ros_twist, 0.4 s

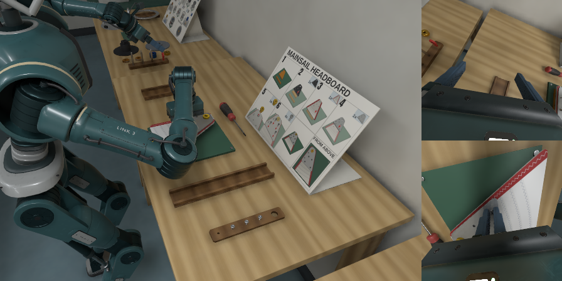R 417 -77 891, -1 0 -100, -100 -2 1, 10. L 446 365 1030, 70 11 -71, 15 -99 0, 110. Base. Camera 168 -885 1541, 30 71 -63, 92 -39 0

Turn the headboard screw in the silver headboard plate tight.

right_twist: {linear: {x: 0.000, y: 0.000, z: 0.000}, angular: {x: 0.02, y: -0.01, z: 0.78}}
right_gripper: {position: 0.025}
left_twist: {linear: {x: 0.000, y: 0.000, z: 0.000}, angular: {x: 0.00, y: 0.00, z: 0.00}}
left_gripper: {position: 0.110}
cmd_vel: {linear: {x: 0.000, y: 0.000}, angular: {z: 0.000}}
